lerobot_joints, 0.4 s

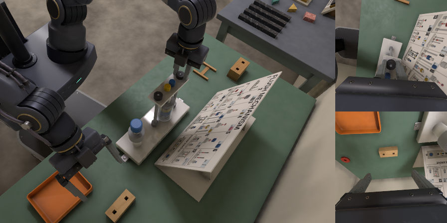R joints -31 20 -29 104 -34 29 34, 553 -227 184, 56 -8 -83, 15 99 0, 110. L joints -9 41 11 58 -27 89 -68, 573 152 225, 0 0 -100, 100 3 0, 24. Torso joints 405. Base. Camera 714 -297 758, -17 49 -86, 86 49 11
{"right_j1.pos": -31.0, "right_j2.pos": 20.2, "right_j3.pos": -29.0, "right_j4.pos": 104.0, "right_j5.pos": -33.7, "right_j6.pos": 28.6, "right_j7.pos": 34.4, "right_grip.pos": 100, "left_j1.pos": -8.6, "left_j2.pos": 40.7, "left_j3.pos": 11.4, "left_j4.pos": 58.1, "left_j5.pos": -26.6, "left_j6.pos": 88.5, "left_j7.pos": -68.2, "left_grip.pos": 22, "t1.pos": 405.0, "forward.pos": 0.0, "left.pos": 0.0, "turn_left.pos": 0.0}

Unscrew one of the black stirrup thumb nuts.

{"right_j1.pos": -30.8, "right_j2.pos": 20.3, "right_j3.pos": -28.9, "right_j4.pos": 103.8, "right_j5.pos": -33.5, "right_j6.pos": 28.6, "right_j7.pos": 34.3, "right_grip.pos": 100, "left_j1.pos": -13.7, "left_j2.pos": 41.0, "left_j3.pos": 1.4, "left_j4.pos": 56.9, "left_j5.pos": -20.2, "left_j6.pos": 87.9, "left_j7.pos": -18.4, "left_grip.pos": 15, "t1.pos": 405.0, "forward.pos": 0.0, "left.pos": 0.0, "turn_left.pos": 0.0}
